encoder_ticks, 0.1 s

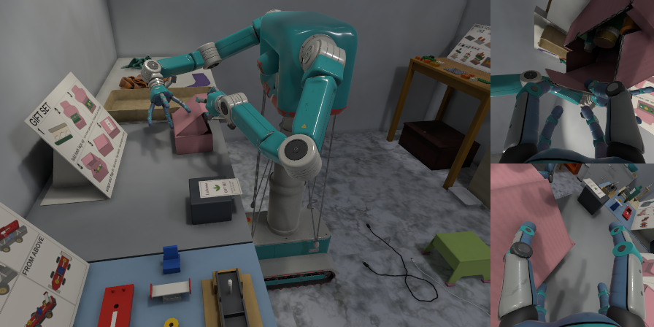R joints 65 15 -48 52 110 -75 23, 501 51 884, -31 77 -55, 95 25 -19, 126, tips 0 -72 123, 73 0 123, 0 73 123, -74 0 123. L joints 24 53 -42 134 60 -29 -28, 361 68 938, 33 -89 -30, 27 40 -88, 49, tips 0 33 124, 30 0 123, 0 -30 123, -30 0 123. Torso joints 418. Base. Camera 408 1147 1365, -15 -83 -54, -99 16 3
2786,2219,1502,2635,3300,1192,2314,126,0,-72,123,73,0,123,0,73,123,-74,0,123,2319,2656,1570,3576,2727,1715,1735,49,0,33,124,30,0,123,0,-30,123,-30,0,123,418,0,0,2048

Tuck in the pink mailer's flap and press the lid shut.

2784,2219,1502,2637,3301,1193,2320,126,0,-73,124,73,0,123,0,73,123,-72,0,124,2292,2632,1559,3597,2560,1695,1673,33,0,27,123,30,0,123,0,-30,123,-30,0,123,418,0,0,2048
